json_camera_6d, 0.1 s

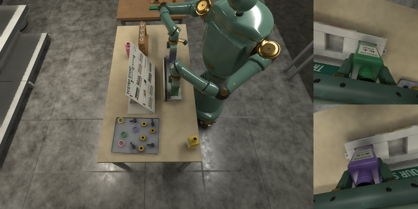R 120 -382 1280, 3 45 89, 0 89 -45, 51. L 122 -117 1143, 3 45 89, 0 89 -45, 51. Base. Camera 1071, -3 -45 -89
{"right": {"position": [0.120, -0.382, 1.280], "rotation": [1.000, -0.016, -0.023, 0.004, 0.892, -0.451], "gripper": 0.051}, "left": {"position": [0.122, -0.117, 1.143], "rotation": [1.000, -0.014, -0.026, 0.001, 0.891, -0.454], "gripper": 0.051}, "base": [0.000, 0.000, 0.000]}

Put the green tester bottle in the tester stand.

{"right": {"position": [0.121, -0.377, 1.290], "rotation": [0.999, -0.016, -0.027, 0.002, 0.892, -0.451], "gripper": 0.045}, "left": {"position": [0.124, -0.112, 1.152], "rotation": [0.999, -0.020, -0.031, 0.004, 0.893, -0.451], "gripper": 0.045}, "base": [0.000, 0.000, 0.000]}
